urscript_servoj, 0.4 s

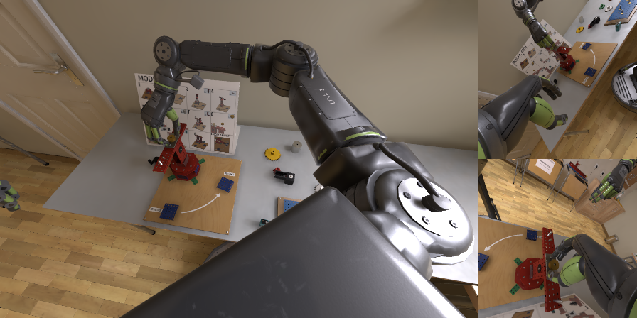R joints 94 22 -93 72 128 -75 -68, 493 -18 1016, 0 0 -100, -39 92 0, 30, tips 15 24 125, 23 69 125, 7 70 125, -10 40 66, -21 39 60. L joints 84 84 -67 109 118 -78 -38, 388 329 1083, 0 0 -100, -42 91 0, 40, tips 15 -19 125, 23 -74 125, 6 -75 126, -10 -40 66, -21 -39 60. Torso joints 431. Base. Head -30 55. Camera 86 -34 1389, 49 -28 -82, -50 -87 0
servoj([1.6421, 0.3842, -1.6159, 1.2532, 2.2284, -1.3011, -1.1876]) # right
rq_move(174) # right
set_thumb([0.015, 0.024, 0.125]) # right
set_index([0.023, 0.069, 0.125]) # right
set_middle([0.007, 0.070, 0.125]) # right
set_ring([-0.010, 0.040, 0.066]) # right
set_little([-0.021, 0.039, 0.060]) # right
servoj([1.4698, 1.4574, -1.1612, 1.8978, 2.0594, -1.3549, -0.6689]) # left
rq_move(148) # left
set_thumb([0.015, -0.019, 0.125]) # left
set_index([0.023, -0.074, 0.125]) # left
set_middle([0.006, -0.075, 0.126]) # left
set_ring([-0.010, -0.040, 0.066]) # left
set_little([-0.021, -0.039, 0.060]) # left
set_torso([0.431])
set_base([0.000, 0.000, 0.0000])
set_head([-0.5202, 0.9624])

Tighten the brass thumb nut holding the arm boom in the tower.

servoj([1.6295, 0.0730, -1.6251, 0.7906, 2.2342, -1.8520, -1.9683]) # right
set_thumb([0.015, 0.023, 0.124]) # right
set_index([0.023, 0.070, 0.125]) # right
servoj([1.4726, 1.4571, -1.1594, 1.9017, 2.0593, -1.3565, -0.6632]) # left
set_thumb([0.015, -0.018, 0.125]) # left
set_index([0.023, -0.075, 0.125]) # left
